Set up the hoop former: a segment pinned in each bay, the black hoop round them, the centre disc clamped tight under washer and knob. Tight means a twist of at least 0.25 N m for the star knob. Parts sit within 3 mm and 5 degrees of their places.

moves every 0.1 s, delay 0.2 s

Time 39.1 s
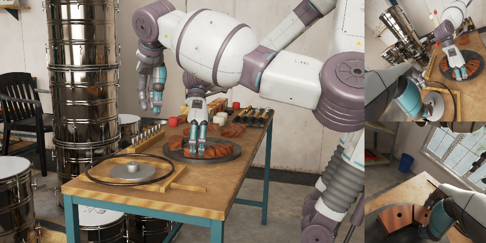C513 R516585533500600500485500401045t521526653i530591654m506592654e583519649 L480542492500600500533500405050t521477653i529407654m506407654e576521410

hold
hold
hold
Rt501511498i500492499m500496499
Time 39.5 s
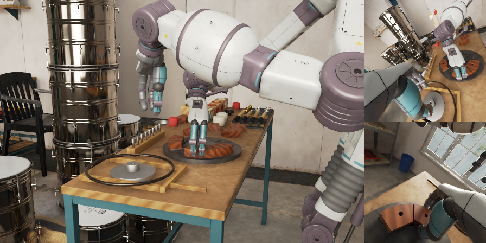C513 R516585534500600500485500401045t521526653i530591654m506592654e583519650 L480542492500600500533500405050t521477653i529407654m506407654e576521410

Rt500501500i500500501m500499500
Rt500499500i500501500m500501500
R500501501
Rt500499500i500501499m500501500
Rm500501500
R500500500t500495500i500505500m500505500
Rt500491500i500510500m500510500
Ri500509500m500508500
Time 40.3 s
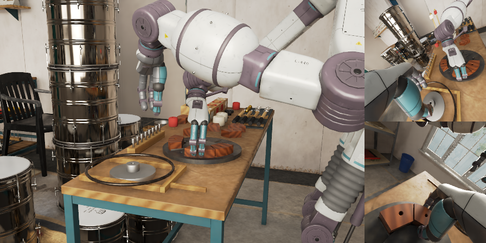C513 R516585534500600500485500401050t521523653i530594654m505594654e583519650 L480542492500600500533500405050t521477653i529407654m506407654e576521410

Ri500504500
hold
Rt501499500
R500497500t501500500i500499500m500499500
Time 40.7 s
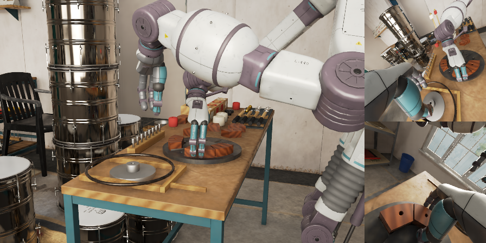C513 R516585534500600500485500401068t521514653i530603654m505602654e583519650 L480542492500600500533500405050t521477653i529407654m506407654e576521410

R500491500
R500483501
R501475504
R503473512
R505475526500501500500e506484525
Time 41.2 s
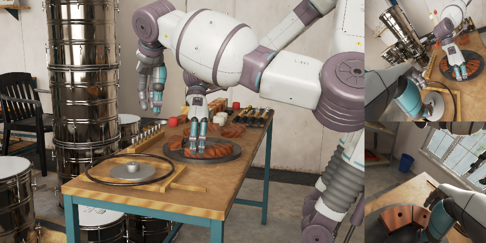C513 R516581534500600500485500401067t521514653i530602654m505602654e583518651 L480542492500600500533500405050t521477653i529407654m506407654e576521410

R508482537500502499500
R509488542500502499500
R509494543500502499500
R508498542500502500500
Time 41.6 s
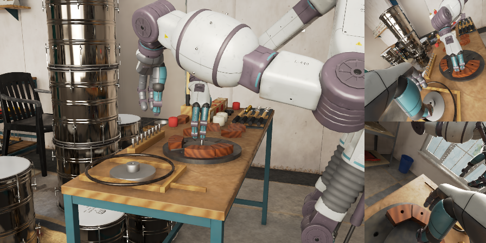C513 R518571543500600500484500401067t521514653i530602654m505602654e586512661 L480542492500600501533500405050t521477653i529407654m506407654e576521410

R508500542500503500500
R509501542
R508500543501502499500
R509501543501502499500e525486525
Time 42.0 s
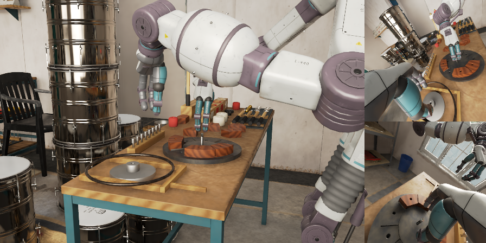C513 R522570561499600500480499402067t521514653i530602654m505602654e597508673 L480542492500600501533500405050t521477653i529407654m506407654e576521410

R508501543500503499500e526485524
R508501543
R508500543500502500500
R508500543500502500500
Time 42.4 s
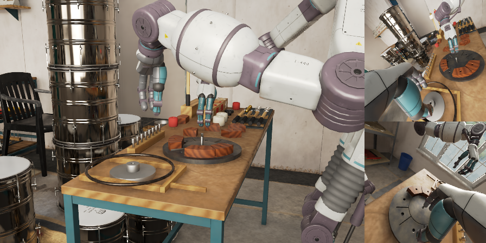C513 R526570579500600500477500403067t521514653i530602654m505602654e608503683 L480542492500600501533500405050t521477653i529407654m506407654e576521410

R508500543500503500500
R508500544
R508500544501502499500
R509501543501502499500e524483515
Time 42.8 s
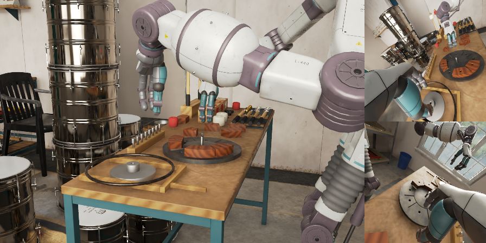C513 R529570596500600499474499403067t521514653i530602654m505602654e620498691 L480542492500600501533500405050t521477653i529407654m506407654e576521410

R509500543500503500500e524482514
R509500543500503500500
R509503542
R508509541500502499500
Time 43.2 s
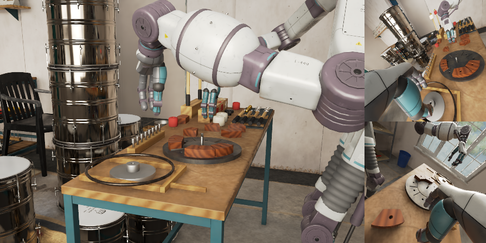C513 R533570615500600500471500404067t521514653i530602654m505602654e631491697 L480542492500600501533500405050t521477653i529407654m506407654e576521410

R507517538
R507524533500502500500 L500500500
R505530523
R502531511501501500500
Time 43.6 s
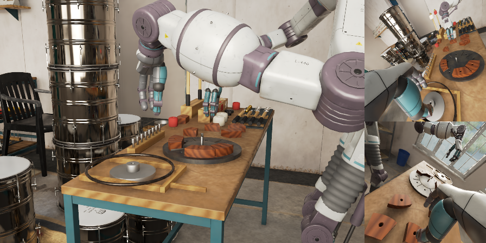C513 R536573631500600499468500405067t521514653i530602654m505602654e639487700 L480542492500600500533500405050t521477653i529407654m506407654e576521410

R500528501e495509495
R499521499
R499513500
hold
